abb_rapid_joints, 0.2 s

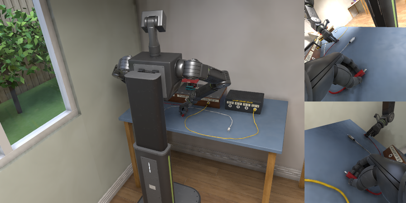R joints 62 24 -115 83 98 -19 -38, 391 0 813, -9 3 -100, 10 99 2, 9, tips 13 29 104, 20 51 105, 5 50 105, -8 34 52, -18 33 48. L joints 54 51 -101 51 138 -66 -124, 405 368 813, -10 -1 -99, 19 98 -3, 9, tips 13 -29 104, 19 -51 105, 5 -50 105, -8 -34 52, -17 -33 47. Torso joints 860. Base. Camera -1128 -675 1806, 76 47 -46, 48 -87 -11
T_ROB_R: MoveAbsJ [61.7,24.5,-115.1,83.1,98.0,-18.9,-38.4], vmax, fine, tool0;
T_ROB_R: g_MoveTo 8.6;
T_ROB_R: Set_thumb [12.9,29.1,104.1];
T_ROB_R: Set_index [19.8,50.6,105.1];
T_ROB_R: Set_middle [5.1,50.0,104.8];
T_ROB_R: Set_ring [-8.4,34.2,52.4];
T_ROB_R: Set_little [-17.8,33.1,47.6];
T_ROB_L: MoveAbsJ [53.7,50.9,-100.5,51.0,137.8,-66.2,-123.6], vmax, fine, tool0;
T_ROB_L: g_MoveTo 8.5;
T_ROB_L: Set_thumb [13.1,-29.4,104.5];
T_ROB_L: Set_index [19.4,-51.1,105.2];
T_ROB_L: Set_middle [5.2,-50.0,105.5];
T_ROB_L: Set_ring [-7.9,-34.0,52.4];
T_ROB_L: Set_little [-17.4,-33.1,47.2];
Set_torso [859.6];
Set_base [0.0,0.0,0.0];

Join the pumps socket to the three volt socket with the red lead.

T_ROB_R: MoveAbsJ [66.9,24.7,-120.6,87.4,91.8,-15.2,-26.0], vmax, fine, tool0;
T_ROB_R: g_MoveTo 0.0;
T_ROB_R: Set_thumb [14.8,49.7,96.1];
T_ROB_R: Set_index [17.8,39.6,101.1];
T_ROB_R: Set_middle [4.9,39.2,99.8];
T_ROB_R: Set_ring [-8.4,34.2,50.4];
T_ROB_R: Set_little [-17.0,33.1,46.4];
T_ROB_L: MoveAbsJ [55.8,55.0,-100.9,58.7,136.8,-62.6,-118.1], vmax, fine, tool0;
T_ROB_L: g_MoveTo 0.0;
T_ROB_L: Set_thumb [15.0,-51.2,95.5];
T_ROB_L: Set_index [18.1,-41.1,102.0];
T_ROB_L: Set_middle [4.2,-38.0,99.5];
T_ROB_L: Set_ring [-7.9,-34.0,50.4];
T_ROB_L: Set_little [-17.4,-33.1,45.2];
Set_base [0.0,0.1,0.0];
